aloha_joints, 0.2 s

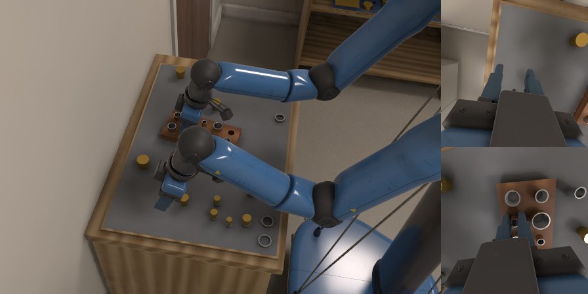R joints -19 30 78 -5 -96 21, 632 -48 54, 24 -2 -97, -5 -100 1, 15. L joints 0 24 98 0 -102 0, 628 216 113, 34 0 -94, 0 -100 0, 40. Torso joints 697. Base. Camera 435 811 1070, 7 -62 -78, -99 -16 4
[-0.001, 0.423, 1.706, -0.004, -1.779, -0.004, 0.43, -0.332, 0.526, 1.366, -0.096, -1.668, 0.366, 0.16, 0.697, 0.000, 0.000, 0.000]

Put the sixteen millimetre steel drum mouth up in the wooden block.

[-0.001, 0.423, 1.707, -0.004, -1.779, -0.004, 0.43, -0.333, 0.523, 1.369, -0.096, -1.669, 0.367, 0.32, 0.697, 0.000, 0.000, 0.000]
